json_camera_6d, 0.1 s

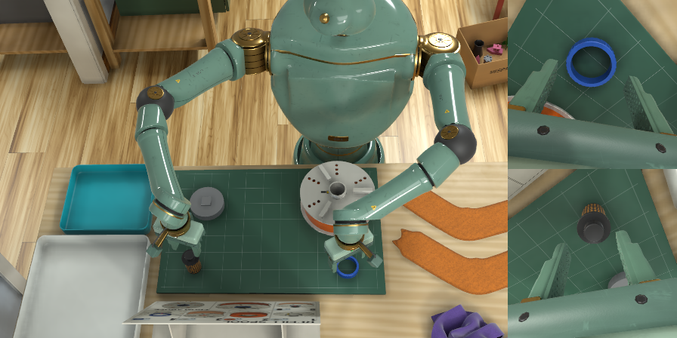R -168 196 1610, 8 54 84, -93 -26 26, 50. L 235 230 1637, 9 54 84, -89 42 -18, 72. Base. Camera 1571, -9 -54 -83
{"right": {"position": [-0.168, 0.196, 1.610], "rotation": [-0.355, 0.800, -0.484, -0.931, -0.256, 0.259], "gripper": 0.050}, "left": {"position": [0.235, 0.230, 1.637], "rotation": [0.450, 0.732, -0.512, -0.889, 0.422, -0.178], "gripper": 0.072}, "base": [0.000, 0.000, 0.000]}

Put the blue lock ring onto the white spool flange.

{"right": {"position": [-0.167, 0.196, 1.609], "rotation": [-0.355, 0.800, -0.484, -0.931, -0.256, 0.260], "gripper": 0.050}, "left": {"position": [0.237, 0.234, 1.642], "rotation": [0.450, 0.731, -0.513, -0.889, 0.421, -0.179], "gripper": 0.072}, "base": [0.000, 0.000, 0.000]}
